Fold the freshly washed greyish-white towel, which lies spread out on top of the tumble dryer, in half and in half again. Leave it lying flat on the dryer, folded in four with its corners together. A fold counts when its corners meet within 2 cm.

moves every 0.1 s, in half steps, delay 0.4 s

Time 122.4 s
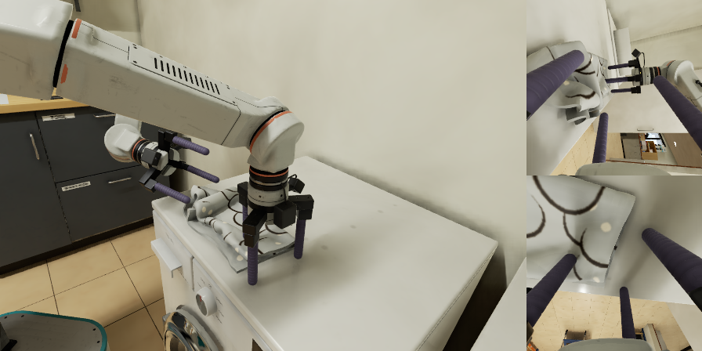C526 R509599359504600500599496514107e421503321 L474579402589513456511401494116e387531515

L498500512499510497500
L495498513498512499500
L494498517498512499500
L492498516501512498500
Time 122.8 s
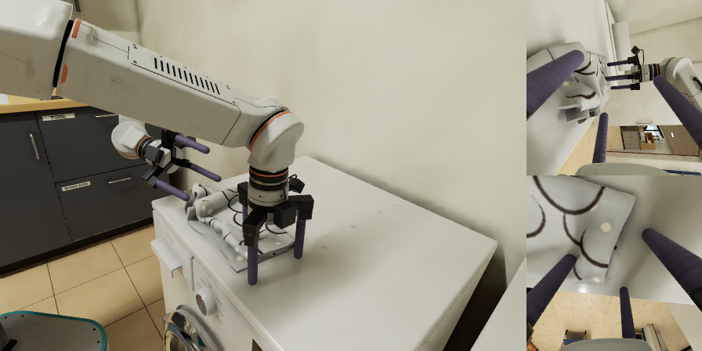C526 R509599359504600500599496514107e421503321 L474579404585512449510401493116e382530518

L490500515501510498500
L490500515498510499500
L487500517498508499500
L487498519501506498500
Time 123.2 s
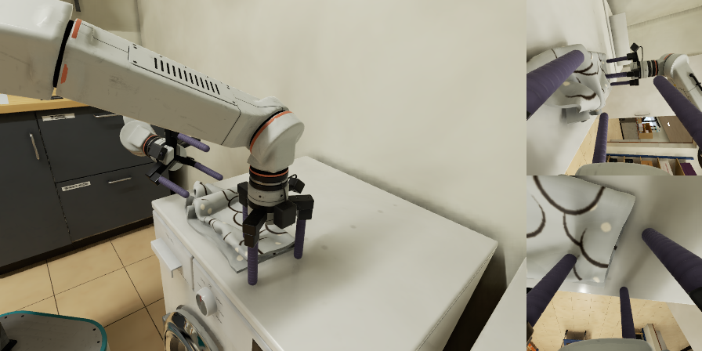C526 R509599359504600500599496514107e421503321 L473579408581511442509401494116e375529521

L484498515501504498500
L484498513498504499500
L485498512498504499500
L486500510
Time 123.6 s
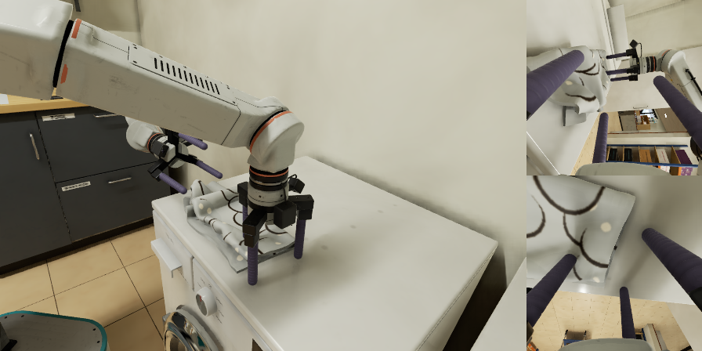C526 R509599359504600500599496514107e421503321 L471580412577510437508401494116e369529523

hold
hold
hold
hold
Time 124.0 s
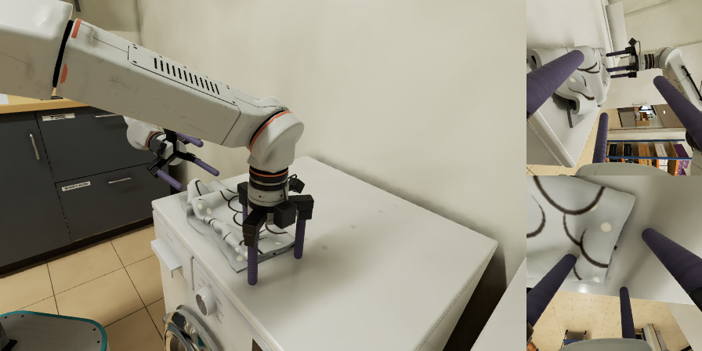C526 R509599359504600500599496514107e421503321 L468580415575509435507400494116e364529525

L496496500
L492496504501502498500
L489498507
L488498508
L486498510
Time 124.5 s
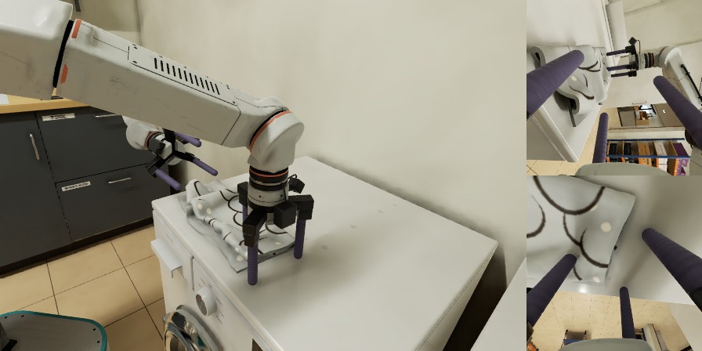C526 R509599359504600500599496514107e421503321 L467580416575509435507400494116e363529525

L484498509
L485496507498502499500
L486496510
L486498510
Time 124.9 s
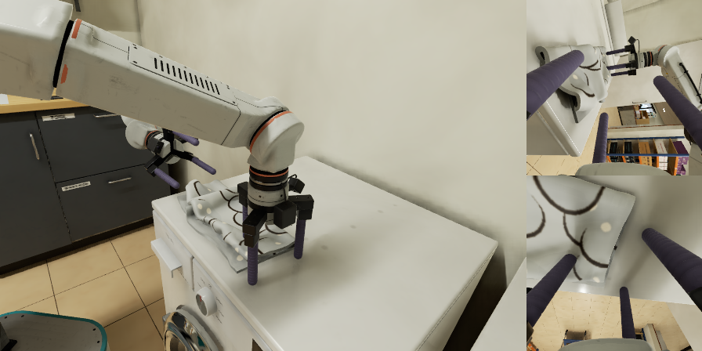C526 R509599359504600500599496514107e421503321 L465580418575509434506400494116e359529526

L485498507
L486496508
L488496508
L489498507
